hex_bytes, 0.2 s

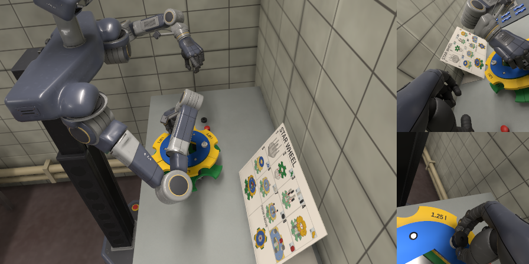R -159 807 851, -1 100 -1, -67 0 74, 18, tips 8 29 123, 24 61 125, 7 63 126, -10 40 62, -21 40 56. L -71 660 1053, 11 98 -18, -50 21 84, 22, tips 16 -21 106, 17 -73 108, 6 -44 74, -10 -40 66, -22 -39 60. Base. Camera 974, -5 69 72, 100 7 0

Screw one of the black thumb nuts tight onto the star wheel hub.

7FC8048028067FDD03FD782184A7CA7FC7EC7F17F87D87E28017FF7F07FD8027F28057FF7FE800800800C58800800800800800800800800800800800800800800800800800800
